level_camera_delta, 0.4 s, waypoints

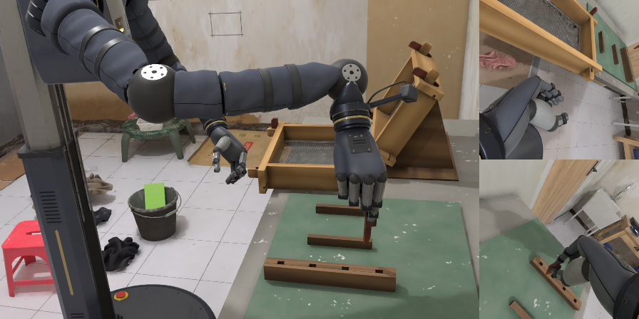R 177 457 773, 1 100 -1, 3 -1 -100, 0, tips 15 37 124, 16 56 125, 7 45 64, -10 42 58, -22 42 52. L -81 583 1236, -28 37 -89, -86 -50 6, 24, tips 15 -27 124, 21 -67 125, 4 -66 125, -13 -67 122, -28 -69 109. Camera 1413, -3 41 91, 100 8 0

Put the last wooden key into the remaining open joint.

R476494545501446501501t501507498i501494498m500500500r500499501l500500500 L500500500500500500501t500500500i500500500m500500500r500500500l500500500
